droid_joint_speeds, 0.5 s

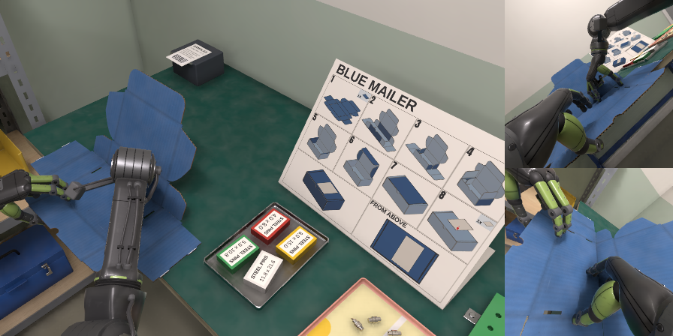R joints 35 12 -27 84 43 -76 -26, 542 -66 816, 2 1 -100, 60 80 2, 82, tips 15 -4 124, 23 91 128, 6 94 125, -10 40 66, -21 39 60. L joints -5 15 -15 113 46 -33 -32, 457 69 828, 50 -38 -78, -62 47 -63, 64, tips 15 -5 124, 24 -84 125, 6 -84 125, -10 -40 66, -21 -39 60. Torso joints 412. Base. Camera 106 -575 1506, 65 32 -69, 44 -90 0

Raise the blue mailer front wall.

[0.00, 0.00, 0.00, -0.01, 0.00, 0.00, 0.00, 0.31, 0.000, 0.032, 0.002, -0.001, -0.008, 0.004, -0.001, -0.014, -0.001, 0.000, 0.000, -0.005, 0.001, 0.000, -0.005, 0.61, -0.07, -0.12, -0.05, -0.46, -0.86, 0.63, 0.84, 0.004, -0.064, -0.012, -0.002, 0.032, -0.003, 0.000, 0.030, -0.005, 0.000, 0.000, -0.011, 0.002, 0.000, -0.010, 0.000, 0.000, 0.000, 0.000]
